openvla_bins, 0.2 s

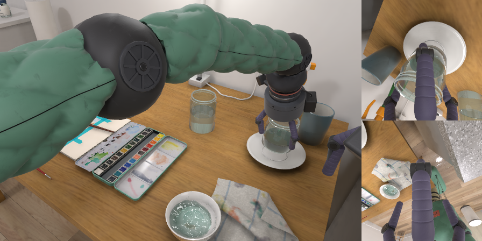R 245 90 316, 0 81 58, 83 32 -45, 102. L 257 30 650, 25 62 74, -68 66 -32, 83. Camera 474, 0 -81 -58

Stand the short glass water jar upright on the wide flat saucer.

128 128 128 128 128 128 255 129 128 128 128 128 128 153
